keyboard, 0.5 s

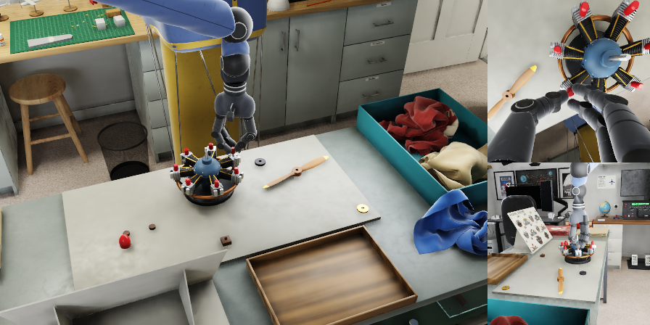R -39 884 1200, -3 100 -2, -98 -3 21, 1, tips 0 -12 176, 15 15 179, -15 8 176. Base. Camera 1014, -1 62 78, 100 1 0

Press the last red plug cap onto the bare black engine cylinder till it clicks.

> d1 f11 s1 x1
